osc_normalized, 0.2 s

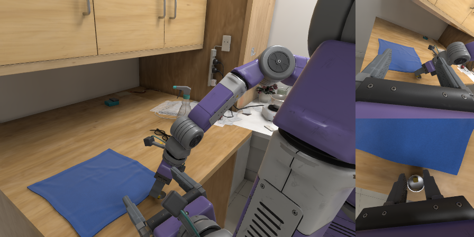R 509 236 790, 34 15 -93, 39 -92 -1, 36. L 365 413 980, 93 -36 -7, -33 -91 26, 94. Camera 134 676 1279, 53 -75 -40, -81 -59 4

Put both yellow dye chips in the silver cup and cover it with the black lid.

[0.070, -0.089, 0.136, 0.003, -0.013, -0.013, 0.02, 0.000, 0.000, 0.000, 0.000, 0.000, 0.000, -1.00]
